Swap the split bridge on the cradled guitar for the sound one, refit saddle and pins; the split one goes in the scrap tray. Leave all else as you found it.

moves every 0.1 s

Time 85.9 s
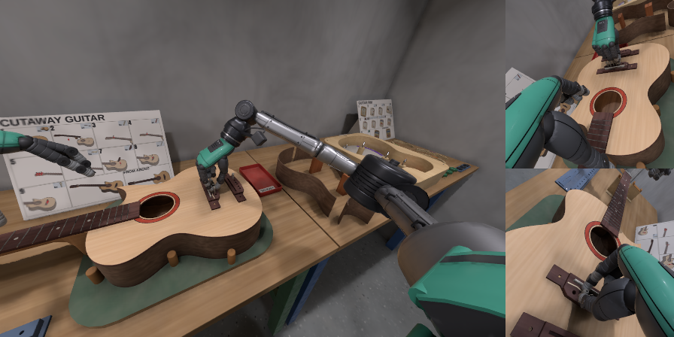C533 R476576345500600500411500455000t515537624i517556626m507544565r490541557l479540553e567548320 L418550303527596508451520415096t515512623i521394624m504394625r487393622l472396602e383558213

R501491501m500501498l500501498
R501489501m500501498r499501499e500492501
R502487501
R505487503t501504499i500496499l500501500
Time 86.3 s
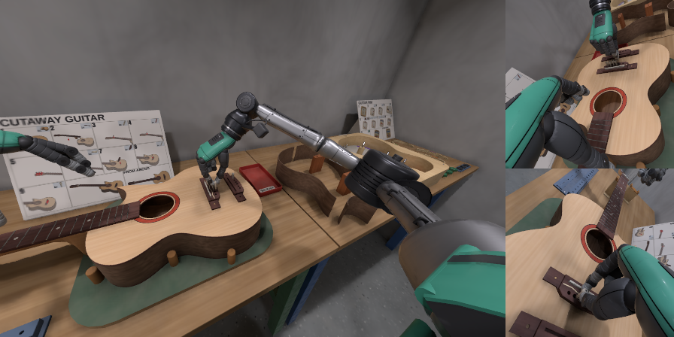C533 R477571346500600500411500455000t515540624i517554625m507545563r490542556l479541551e567545320 L418550303527596508451520415096t515512623i521394624m504394625r487393622l472396602e383558213

R512492510t501502500i500498499m500500502r500500501l500500501
R518497519499499501500m500500503r500500502l500500502
R520500527497499501500m500499504r500499503l500499502
R519501530496499502500l500499502
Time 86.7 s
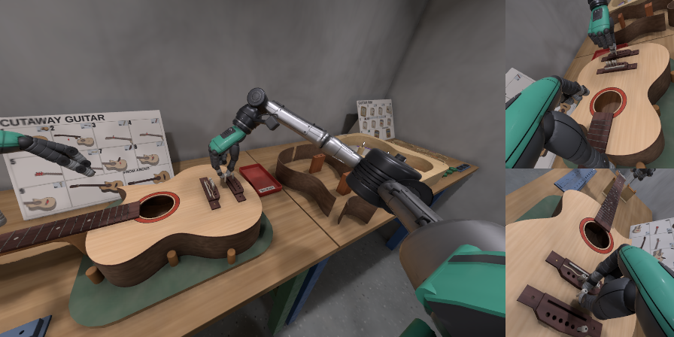C533 R484570355499600497411497454000t515537625i517556625m507544566r490542559l478541553e567545320 L418550303527596508451520415096t515512623i521394624m504394625r487393622l472396602e383558213

R517502526497499502500
R515503518498499501500
R511504510
R507505505
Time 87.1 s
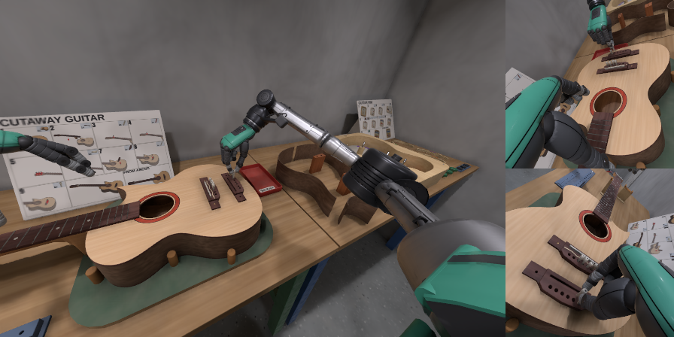C533 R489571361497600494412494453000t515537625i516556626m507544567r490541559l478540554e566545320 L418550303527596508451520415096t515512623i521394624m504394625r487393622l472396602e383558213

R504504502
hold
hold
hold
R499500500500500499500
